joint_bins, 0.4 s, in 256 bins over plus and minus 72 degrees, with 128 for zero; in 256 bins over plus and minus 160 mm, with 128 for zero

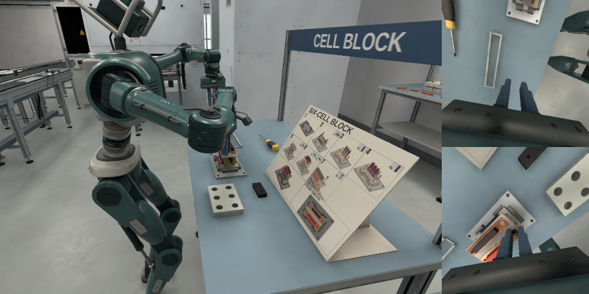R joints 75 47 -81 122 -100 94 -75, 373 -158 97, 0 0 -100, -52 -86 0, 12. L joints 106 47 -96 120 -77 90 -17, 375 160 201, 0 0 -100, -100 0 0, 20. Torso joints 431. Base. Camera 208 -950 484, 16 89 -42, 98 -18 -1

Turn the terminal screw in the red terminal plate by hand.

128 128 129 129 128 129 178 0 128 128 128 128 128 128 128 46 127 128 128 128
